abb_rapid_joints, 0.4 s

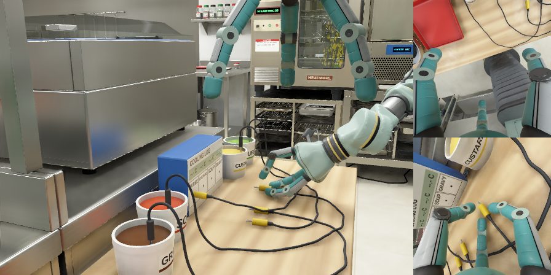R joints 62 68 -87 123 31 -74 -72, 551 -364 20, 81 -13 -57, -57 9 -82, 27, tips 0 -22 147, 19 11 146, -19 10 147. L joints 119 14 -97 75 -104 119 -69, 519 44 288, 0 0 -100, 0 -100 0, 142, tips 0 82 147, 71 -41 147, -71 -41 147. Torso joints 306. Camera 514 453 328, 21 -95 -24, -98 -22 -1
T_ROB_R: MoveAbsJ [61.7,67.6,-86.7,122.6,31.4,-74.2,-71.6], vmax, fine, tool0;
T_ROB_R: g_MoveTo 27.5;
T_ROB_R: Set_thumb [0.0,-22.1,146.6];
T_ROB_R: Set_index [18.6,10.6,146.2];
T_ROB_R: Set_middle [-19.0,10.4,146.6];
T_ROB_L: MoveAbsJ [118.6,13.7,-97.2,75.5,-103.7,119.4,-68.9], vmax, fine, tool0;
T_ROB_L: g_MoveTo 142.1;
T_ROB_L: Set_thumb [0.0,82.0,146.6];
T_ROB_L: Set_index [71.1,-41.0,146.5];
T_ROB_L: Set_middle [-71.1,-41.0,146.5];
Set_torso [306.0];

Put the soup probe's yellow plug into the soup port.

T_ROB_R: MoveAbsJ [61.9,67.1,-86.6,121.4,31.5,-73.4,-72.3], vmax, fine, tool0;
T_ROB_R: g_MoveTo 28.6;
T_ROB_R: Set_thumb [0.0,-22.2,146.6];
T_ROB_R: Set_index [19.5,11.8,146.5];
T_ROB_R: Set_middle [-19.9,11.4,146.8];
T_ROB_L: MoveAbsJ [118.6,13.7,-97.2,75.4,-103.7,119.4,-69.0], vmax, fine, tool0;
